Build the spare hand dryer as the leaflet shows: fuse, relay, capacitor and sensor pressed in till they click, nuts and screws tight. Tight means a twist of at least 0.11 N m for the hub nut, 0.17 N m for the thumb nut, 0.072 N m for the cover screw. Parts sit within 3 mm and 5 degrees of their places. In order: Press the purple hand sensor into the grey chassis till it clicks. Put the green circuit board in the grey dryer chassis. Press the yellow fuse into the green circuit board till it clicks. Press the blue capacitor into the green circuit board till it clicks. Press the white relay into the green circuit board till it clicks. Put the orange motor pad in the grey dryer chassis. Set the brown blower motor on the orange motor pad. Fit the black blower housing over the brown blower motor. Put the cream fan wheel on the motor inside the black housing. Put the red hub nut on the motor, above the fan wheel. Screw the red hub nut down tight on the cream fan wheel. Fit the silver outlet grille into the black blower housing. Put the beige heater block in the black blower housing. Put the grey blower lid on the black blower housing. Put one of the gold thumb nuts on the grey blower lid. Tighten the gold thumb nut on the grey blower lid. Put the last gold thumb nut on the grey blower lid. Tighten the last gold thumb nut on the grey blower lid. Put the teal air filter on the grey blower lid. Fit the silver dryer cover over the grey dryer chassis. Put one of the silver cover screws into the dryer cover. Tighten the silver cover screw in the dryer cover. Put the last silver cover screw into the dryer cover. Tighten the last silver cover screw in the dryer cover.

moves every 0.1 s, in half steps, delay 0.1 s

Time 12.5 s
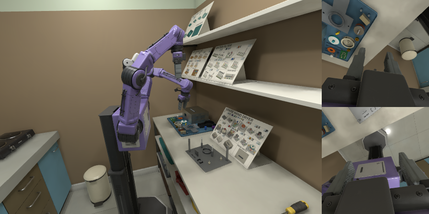C517 R524522464501600500496500400094e470513418 L538599546482595524419500441042e478517567

L486568549492500520500e517490438
L484576571491498519500e520488419
L485574592492498513500e521490403
L489562611492496503500e520496394
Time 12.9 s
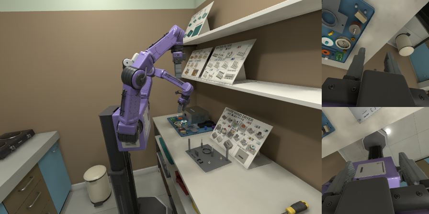C517 R524522464501600500496500400094e470513418 L536609554472594520420489441042e481515557

L495540627500498493500e518500391
L503516631505500484500e513506395
L505496623512502479500e509508407
L507484601512504479500e507510424
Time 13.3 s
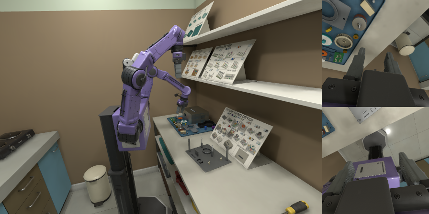C517 R524522464500600500497500400094e470513418 L536615575476595519420492440042e483516541

L504482571511504485500e503508446
hold
L501494519
hold
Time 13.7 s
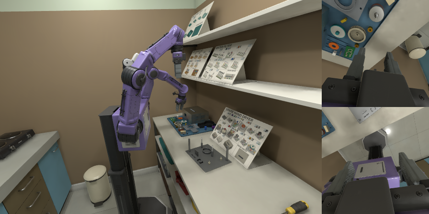C517 R524522463501600500497500400094e470513418 L536613583482596523419499441042e484517535

L501500502502500499500
hold
hold
B500500499
